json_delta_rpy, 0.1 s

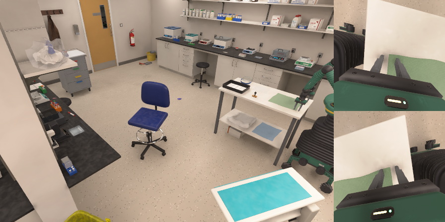R 401 -195 13, 4 0 -100, -100 -1 -4, 39. L 399 116 13, 4 0 -100, 100 0 4, 39. Base. Camera 2 2653 1261, 62 -57 -54, -68 -74 0

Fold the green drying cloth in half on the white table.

{}
